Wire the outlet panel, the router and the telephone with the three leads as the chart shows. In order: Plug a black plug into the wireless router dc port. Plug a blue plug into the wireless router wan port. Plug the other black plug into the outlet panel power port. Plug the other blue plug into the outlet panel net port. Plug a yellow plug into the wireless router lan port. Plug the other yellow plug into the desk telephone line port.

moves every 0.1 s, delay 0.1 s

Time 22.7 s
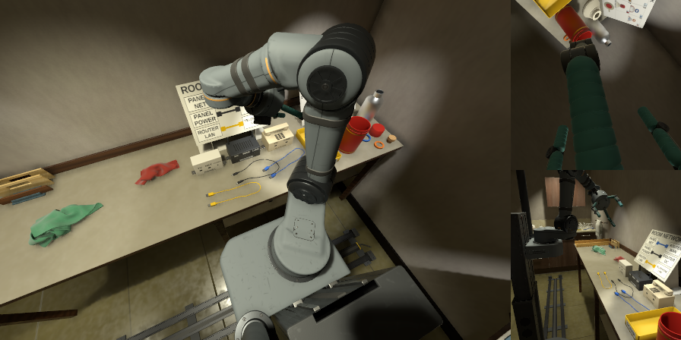C557 R530598379573550546445504584128e524537320

hold
B500497502
B500490506
B500480511
B500469517
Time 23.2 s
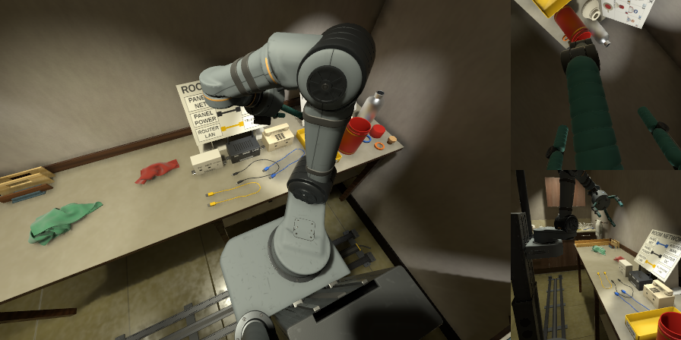C557 R530598379574550546445504584128e525537321

B499459523
B498451527
B497445530
B496440534
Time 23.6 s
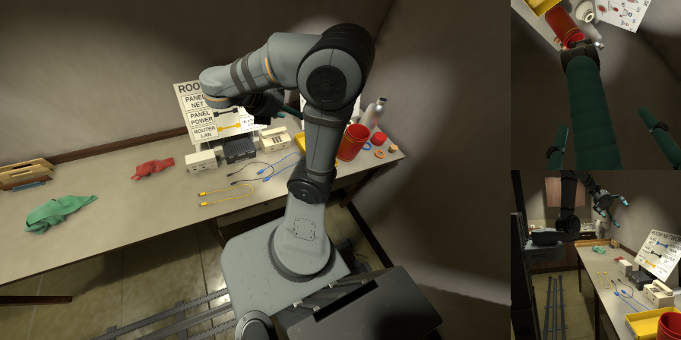C557 R530598379574550546445504584128e524537320

B494436537
B492434537
B490434537
B488436536
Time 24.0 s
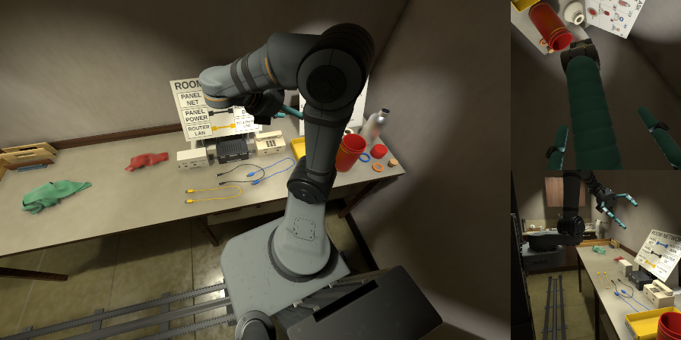C557 R530598379573550546445504584128e524537320

B487440535
B486445533
B487450530
B488458525
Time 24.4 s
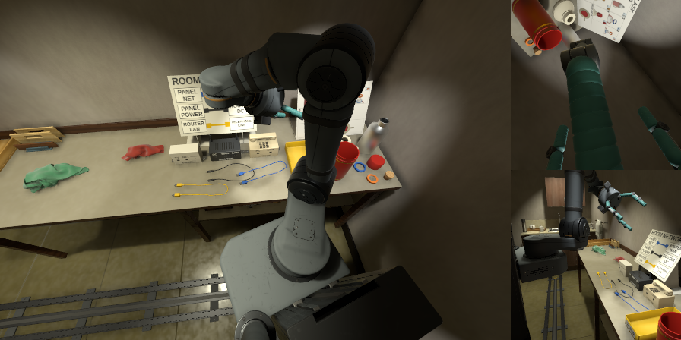C557 R530598379573550546445504584128e524537321

B488466520
B491475515
B495484509
hold
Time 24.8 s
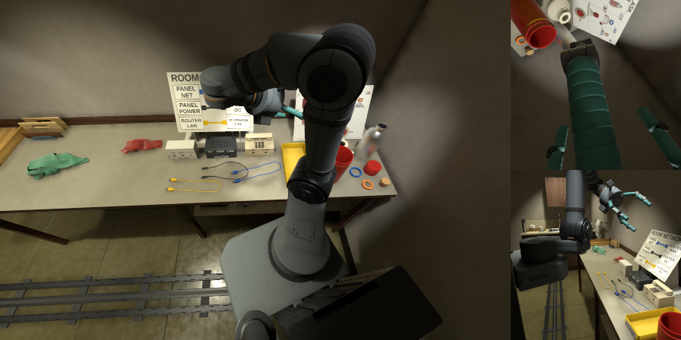C557 R530598379573550546445504584128e523537321

hold
hold
hold
hold
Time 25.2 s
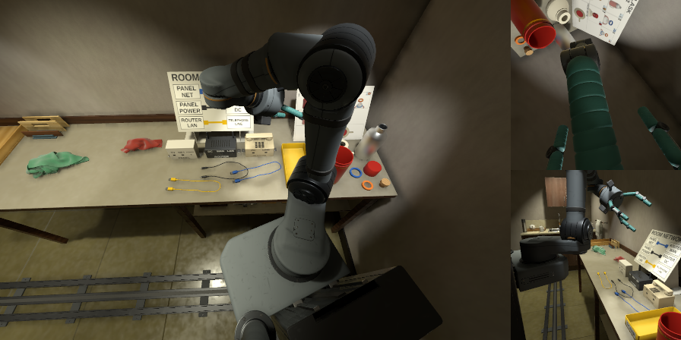C557 R530598379573550546445504584128e525537320

hold
hold
hold
hold
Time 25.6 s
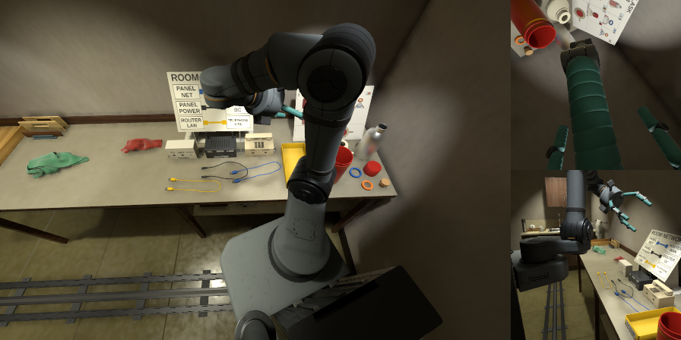C557 R530598379573550546445504584128e524537320

hold
hold
R499501501
R497502503501500501500
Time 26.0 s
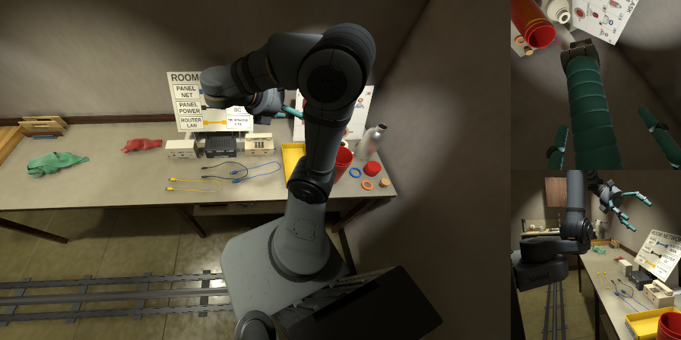C557 R530598379573550546445504584128e524537320

R495504507502499502500
R493507511503498503500
R491510514504498504500
R488513516505498505500
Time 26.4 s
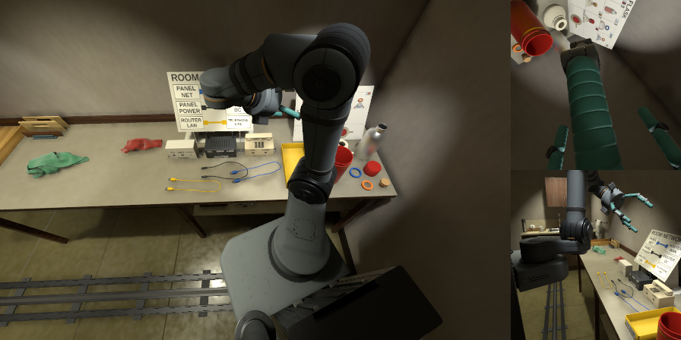C557 R527601383571551549444498583128e522537322

R484517519505498507500
R480521521505497509500
R478525522505497511500
R476529521505498514500
